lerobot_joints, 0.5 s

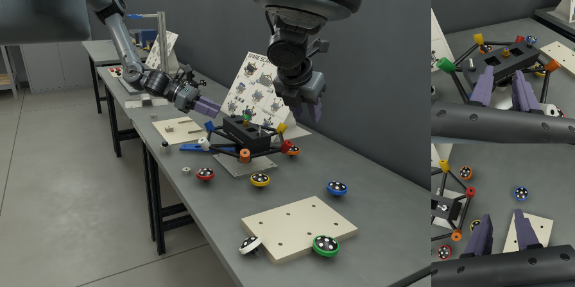R joints 79 56 -95 116 -46 -28 -70, 529 -185 266, 51 26 -82, 45 -89 0, 36. L joints 55 58 -122 114 42 -16 -129, 439 152 176, 75 -55 -36, -61 -79 -6, 31. Torso joints 559. Base. Camera 53 -768 531, 35 83 -43, 92 -39 0
{"right_j1.pos": 78.7, "right_j2.pos": 56.2, "right_j3.pos": -94.9, "right_j4.pos": 115.7, "right_j5.pos": -46.3, "right_j6.pos": -27.8, "right_j7.pos": -69.8, "right_grip.pos": 38, "left_j1.pos": 54.6, "left_j2.pos": 58.3, "left_j3.pos": -121.7, "left_j4.pos": 114.0, "left_j5.pos": 41.5, "left_j6.pos": -16.1, "left_j7.pos": -129.3, "left_grip.pos": 33, "t1.pos": 558.6, "forward.pos": 0.0, "left.pos": 0.0, "turn_left.pos": 0.0}

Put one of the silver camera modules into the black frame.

{"right_j1.pos": 78.6, "right_j2.pos": 56.1, "right_j3.pos": -95.0, "right_j4.pos": 115.6, "right_j5.pos": -46.2, "right_j6.pos": -27.9, "right_j7.pos": -69.9, "right_grip.pos": 38, "left_j1.pos": 63.9, "left_j2.pos": 77.0, "left_j3.pos": -122.0, "left_j4.pos": 125.6, "left_j5.pos": 9.2, "left_j6.pos": -13.5, "left_j7.pos": -128.6, "left_grip.pos": 56, "t1.pos": 559.6, "forward.pos": 0.0, "left.pos": 0.0, "turn_left.pos": 0.0}
